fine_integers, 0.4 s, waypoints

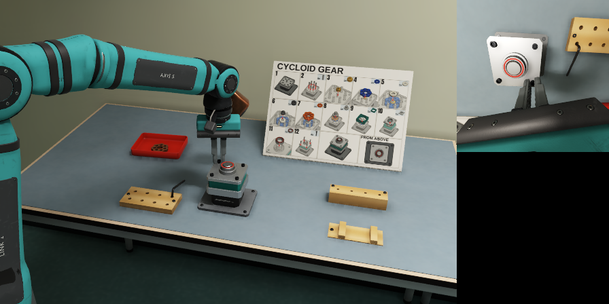R 579 -362 111, -1 0 -100, -17 99 1, 9. Camera -499 -557 749, 86 14 -49, 15 -99 -1
57885,-36182,11093,2647,-31256,-80,896

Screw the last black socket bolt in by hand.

57905,-36113,11045,-12179,-28960,-20,0
